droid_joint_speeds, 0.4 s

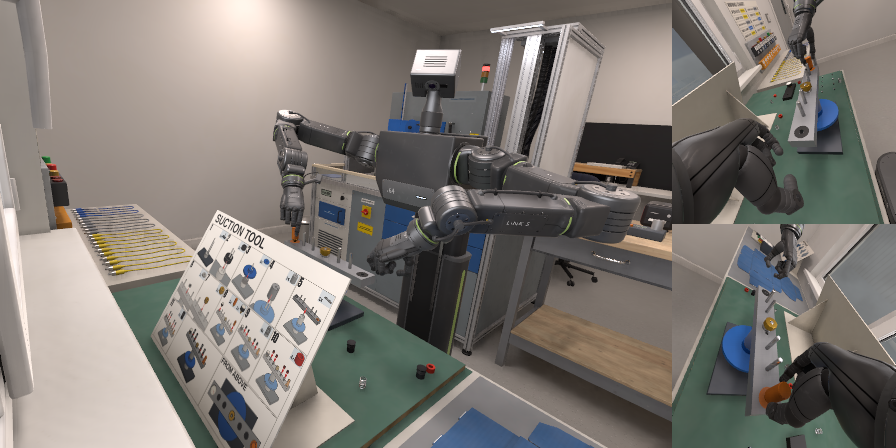R joints 113 55 -124 125 85 -36 13, 439 -125 989, -1 -3 -100, 54 84 -3, 16, tips 12 19 104, 13 60 106, 5 36 62, -8 34 56, -18 33 49. L joints 67 71 -72 113 107 -57 -17, 440 211 982, -21 -15 -96, -57 82 0, 17, tips 14 -19 90, 14 -60 92, 5 -37 62, -8 -34 55, -18 -33 50. Torso joints 740. Base. Camera 992 625 1273, -66 -70 -27, -74 66 8

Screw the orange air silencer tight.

[-0.60, -0.31, 0.70, -0.79, 1.22, -1.18, -2.63, 0.80, 0.000, 0.000, 0.000, 0.000, 0.000, 0.000, 0.000, 0.000, 0.000, 0.000, 0.000, 0.000, 0.000, 0.000, 0.004, 0.00, 0.00, 0.00, 0.00, 0.00, 0.00, -0.01, 0.79, 0.000, 0.000, 0.000, 0.000, 0.000, 0.000, 0.000, 0.000, 0.000, 0.000, 0.000, 0.000, 0.000, 0.000, 0.000, 0.002, 0.000, 0.000, 0.000]
